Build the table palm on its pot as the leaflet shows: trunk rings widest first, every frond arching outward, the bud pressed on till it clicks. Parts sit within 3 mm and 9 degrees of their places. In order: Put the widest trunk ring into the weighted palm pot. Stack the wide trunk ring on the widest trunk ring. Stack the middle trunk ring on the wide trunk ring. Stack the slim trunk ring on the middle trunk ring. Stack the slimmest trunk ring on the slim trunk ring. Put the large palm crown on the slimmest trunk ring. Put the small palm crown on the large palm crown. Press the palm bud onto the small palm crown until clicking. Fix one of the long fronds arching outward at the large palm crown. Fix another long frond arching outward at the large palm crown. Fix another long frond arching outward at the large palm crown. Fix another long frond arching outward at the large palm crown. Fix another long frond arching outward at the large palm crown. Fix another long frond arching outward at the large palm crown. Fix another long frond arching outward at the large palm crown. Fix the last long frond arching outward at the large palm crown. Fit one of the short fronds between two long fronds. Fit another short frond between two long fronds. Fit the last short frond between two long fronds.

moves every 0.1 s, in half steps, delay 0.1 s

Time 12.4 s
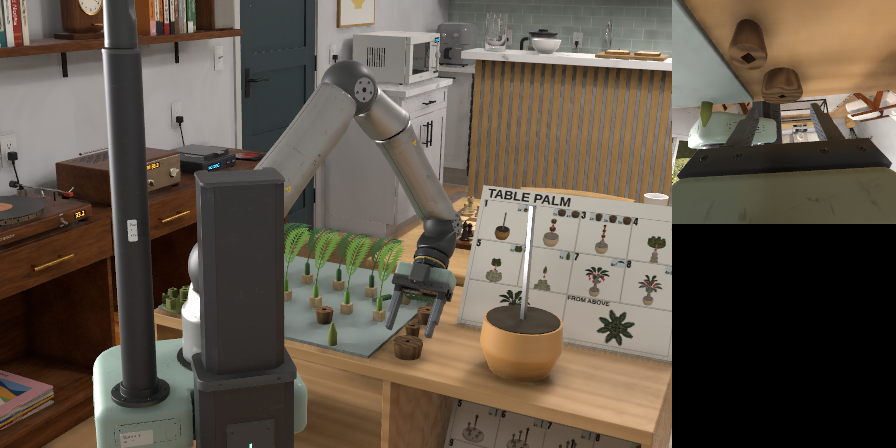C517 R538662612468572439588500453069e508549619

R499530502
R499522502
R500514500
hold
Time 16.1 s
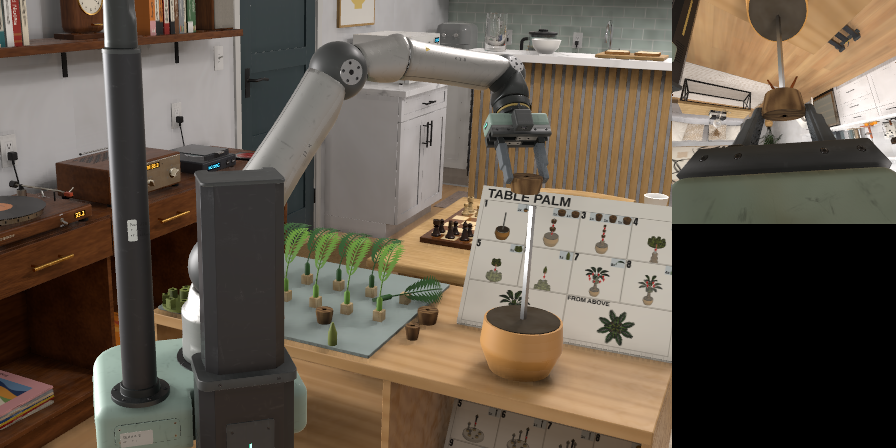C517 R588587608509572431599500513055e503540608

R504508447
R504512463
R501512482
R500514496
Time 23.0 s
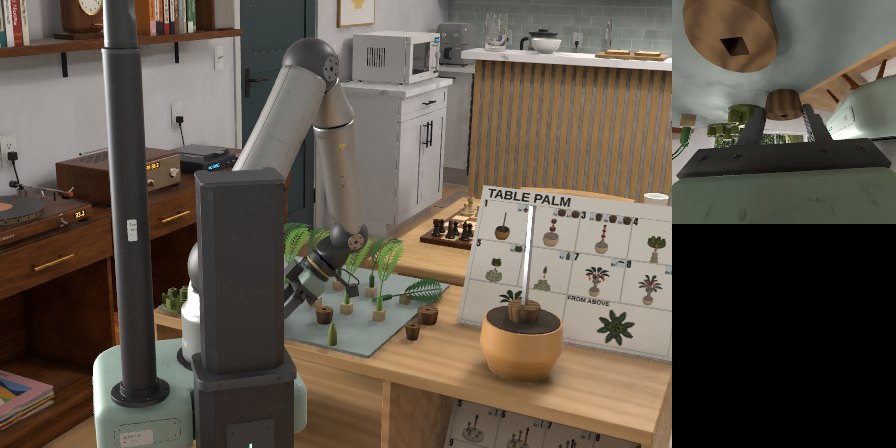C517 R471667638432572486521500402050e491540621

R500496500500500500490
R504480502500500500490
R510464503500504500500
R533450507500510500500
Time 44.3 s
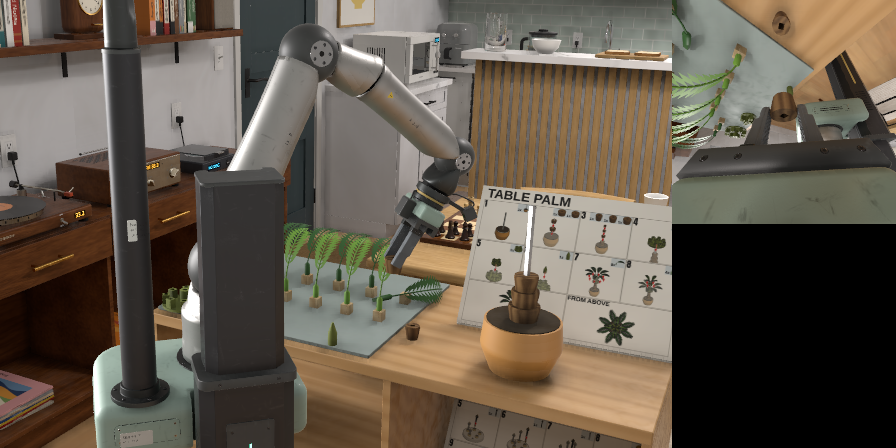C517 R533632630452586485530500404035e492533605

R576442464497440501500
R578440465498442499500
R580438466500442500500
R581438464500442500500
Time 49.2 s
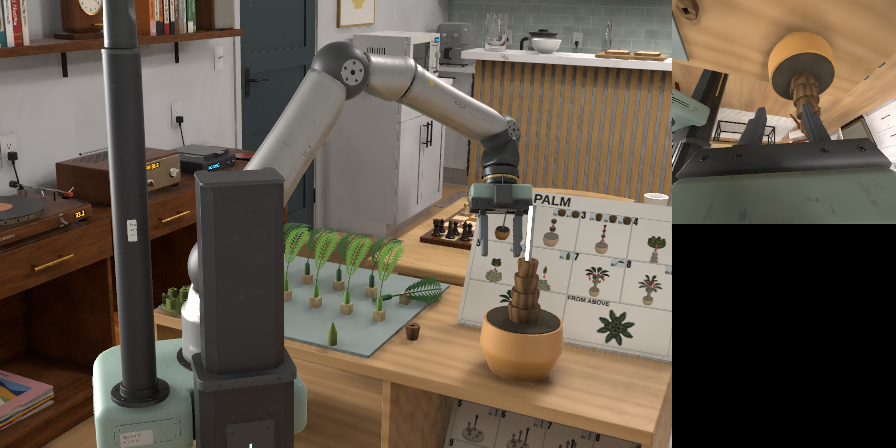C517 R577625614496587450600499491047e504540607

R429566539501536503500
R431564535502538501495
R432564533500538500500
R432566533500536500500
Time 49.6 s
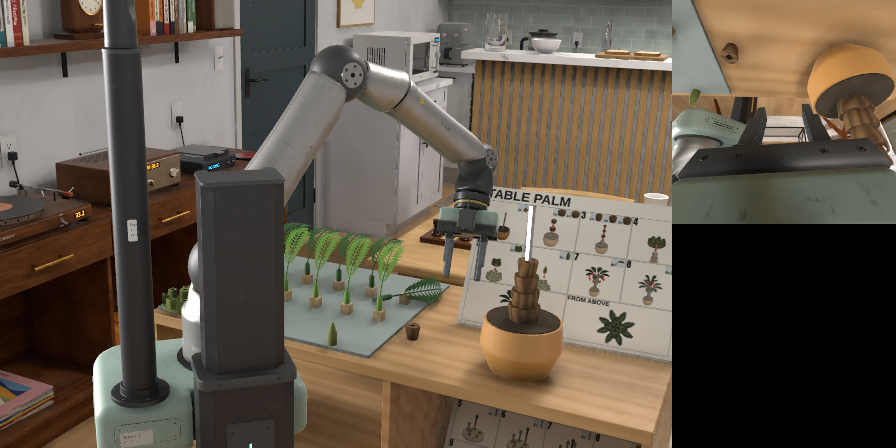C517 R561640622483586453594500465042e503542613

R433566532502532501500
R436562529502528501500
R451550523502520501500e508510511
R469534515500512500500
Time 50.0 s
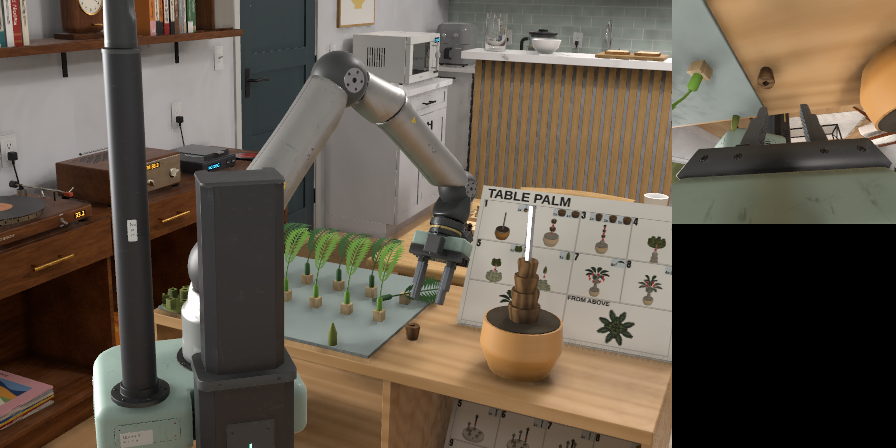C517 R546654629472587459582500443042e504545618

R485516506500506500500
hold
R500500500
hold
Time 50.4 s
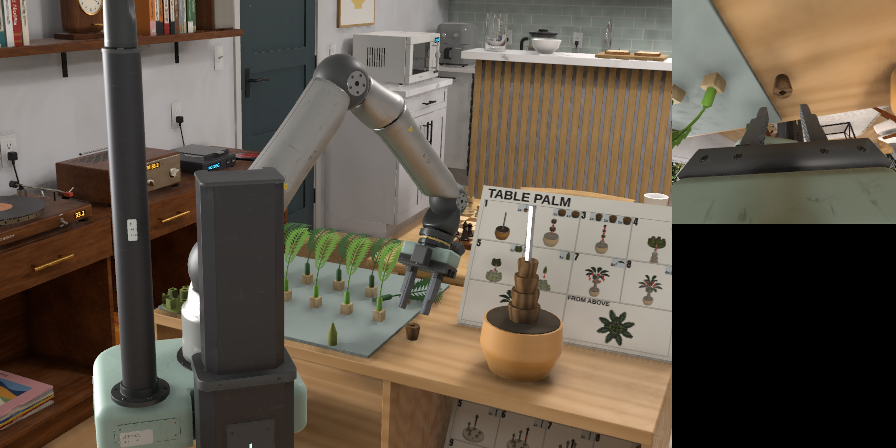C517 R542659631469586460579500439042e505546619

R500502500
R500512500
R500526500
R500534500
R499534497
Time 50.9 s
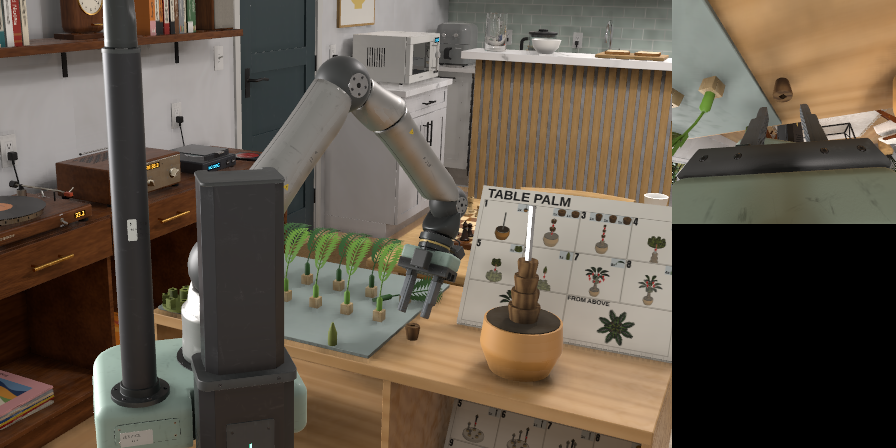C517 R542662632469586460579500439042e506547620

R499528497
R500522500
R500514500
hold
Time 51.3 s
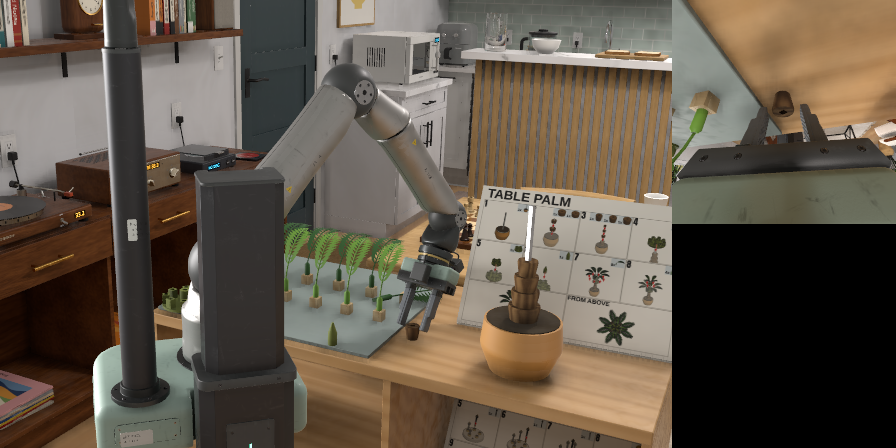C517 R542668631469586460579500439042e508551622

hold
R500500500502500501460
R500500500502500501460
R500500500500500500471
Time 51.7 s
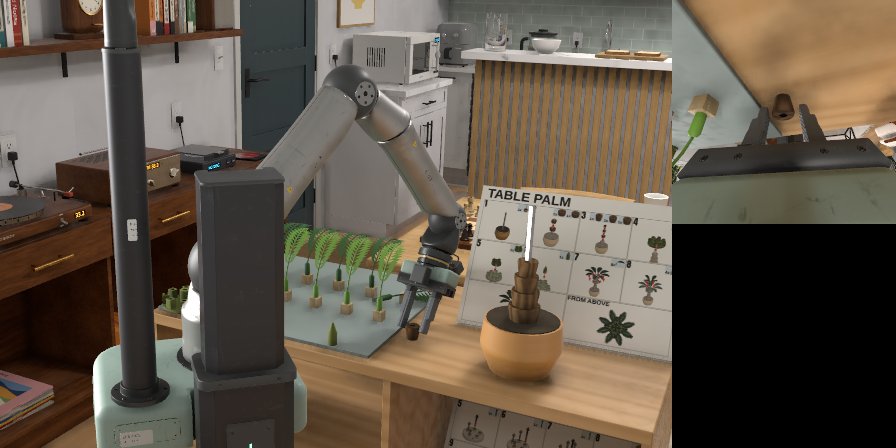C517 R542669631469587461579500439029e508551622

hold
R499496502
R500478500
R503458499
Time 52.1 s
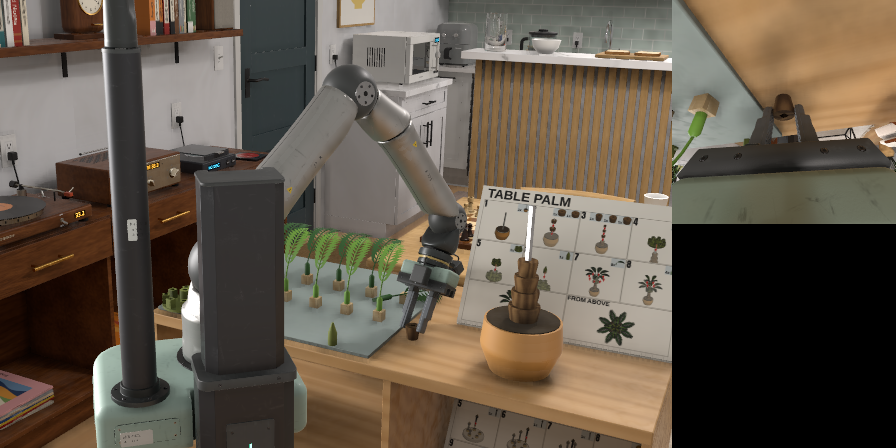C517 R542669631469586461579500439028e508551622

R516436491
R533420482
R547414473500500500500
R553416470
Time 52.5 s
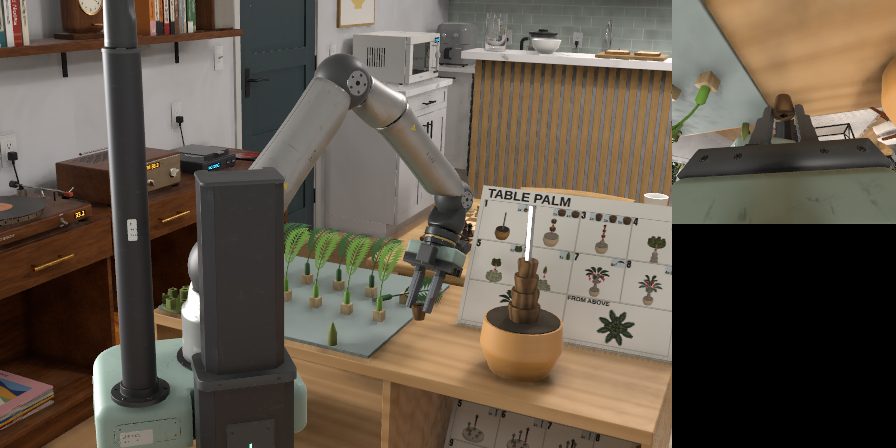C517 R545655629469587461579500439028e505545617

R554418468500494500500
R554418468500488500500
R555418466498480499500
R557418467498472499500
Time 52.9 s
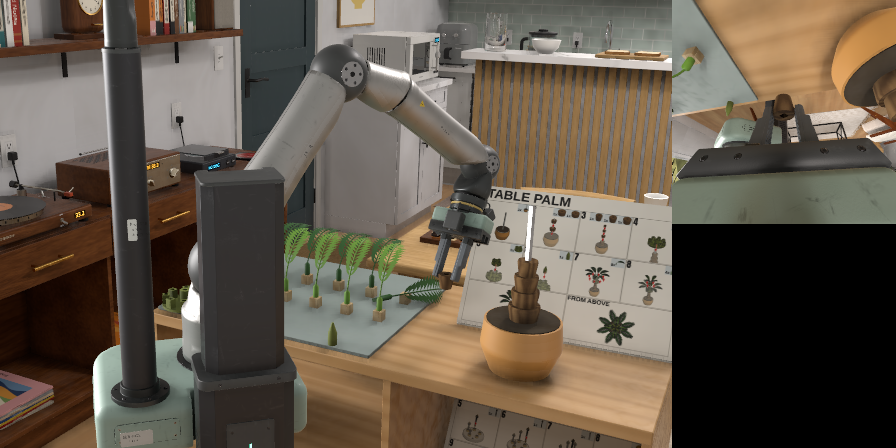C517 R557636622471587460582501442028e503541611

R553418470499466502500
R550422471499464502500
R549424472498464499500
R548424474498464499500
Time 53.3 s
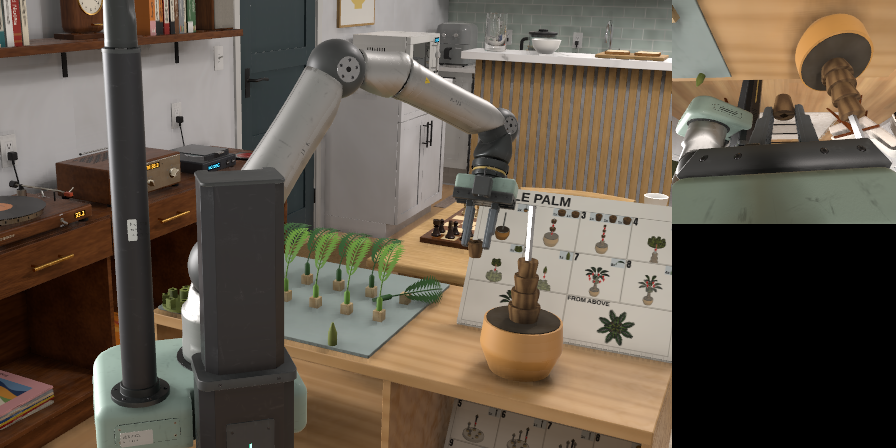C517 R569618615481587454593501464028e502539607

R548420474500464500500
R548420474500464500500
R548422474501470498500
R544426478499474497500
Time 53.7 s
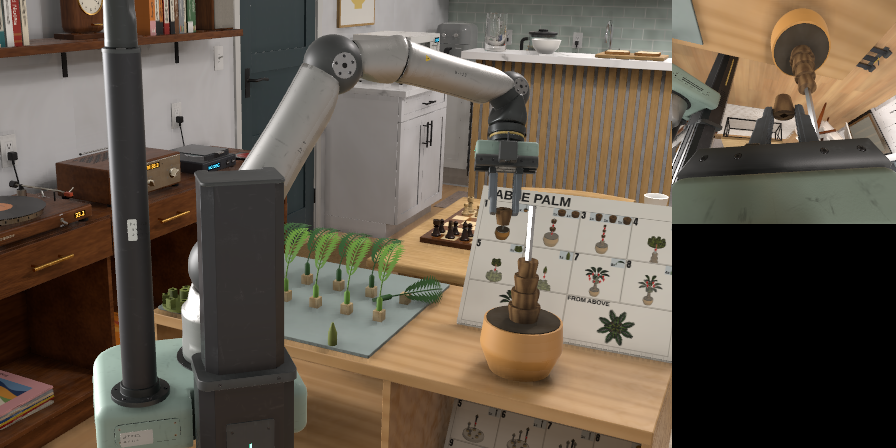C517 R580601609495587451600501491028e501537603

R536444481498482499500
R526464487500490500500
R515484494
R504494497
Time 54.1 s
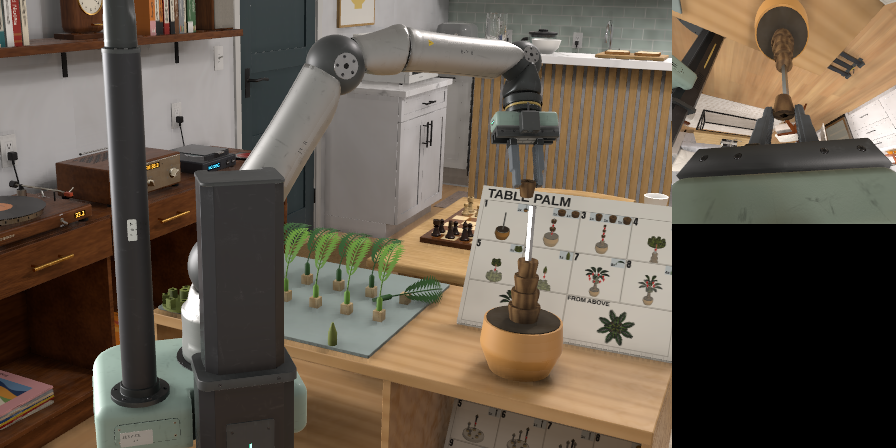C517 R588588605502587451600500505028e502537602

hold
hold
R500506479498500499500
R500510463
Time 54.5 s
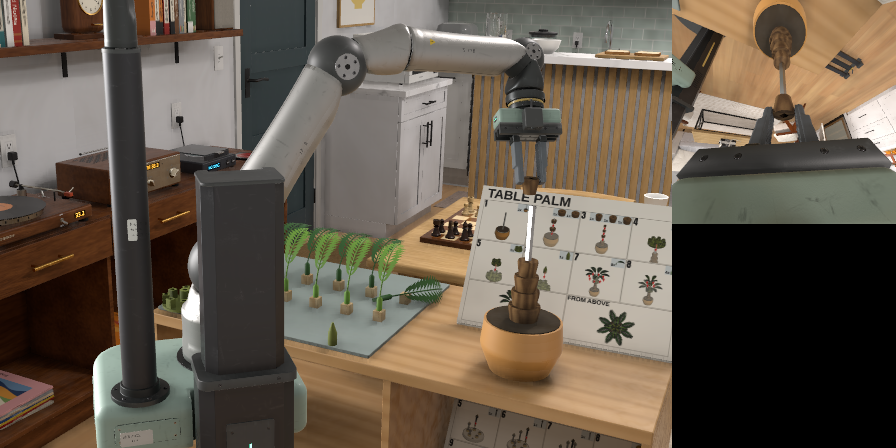C517 R589587605502587451600500505028e503537601

R500512466e497494480
R501514482
R501516494
R501518498
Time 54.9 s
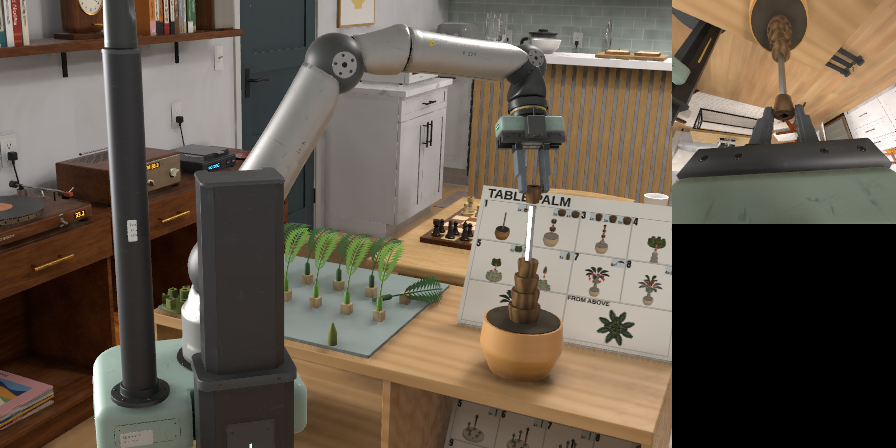C517 R589590599503586450600500505028e502536598

R500524500
R500532500
R500554500
R500574500
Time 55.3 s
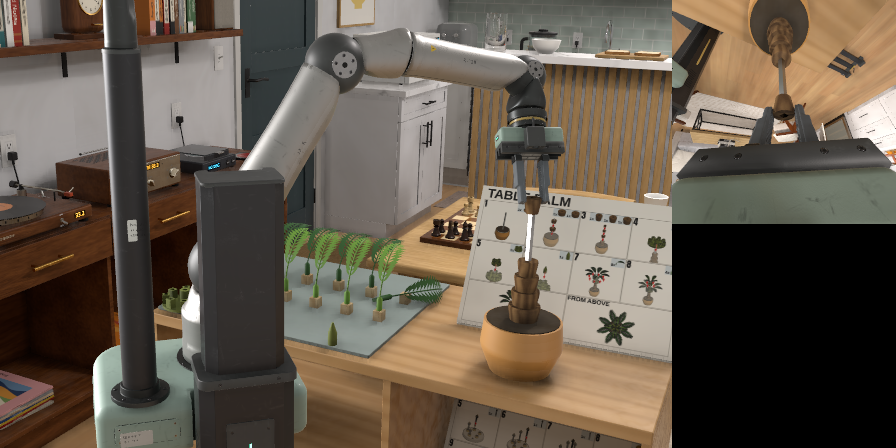C517 R589595598503586450600500505028e502536598

R500580500
R499572502
R499552502
R500532500
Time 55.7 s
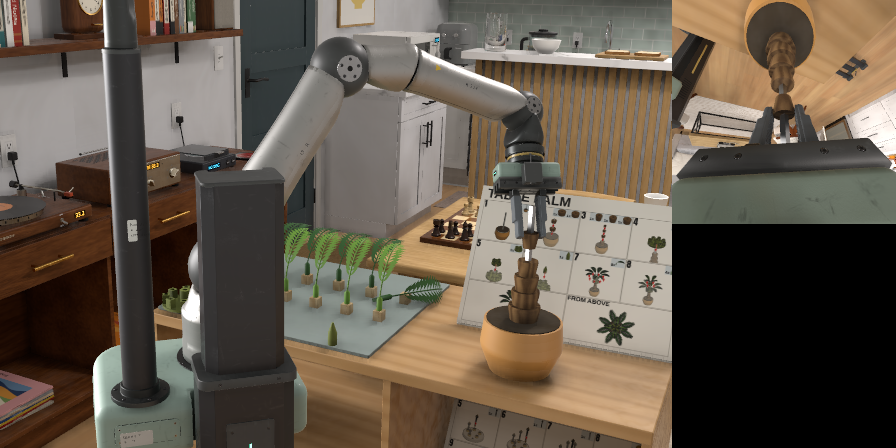C517 R589612598503586450600500505028e504538600

R500514500
hold
hold
R500500500500500500515
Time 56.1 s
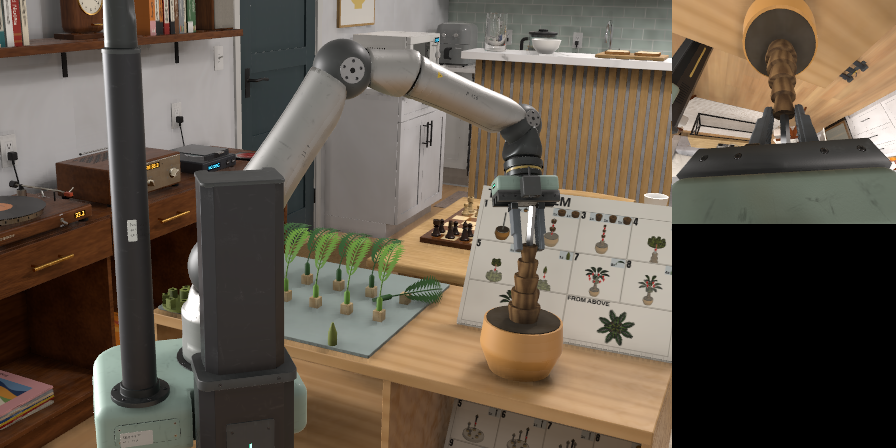C517 R589616598503586450600500505028e505538600

R500500500500500500512
hold
R500500500
R501498503
R500484512
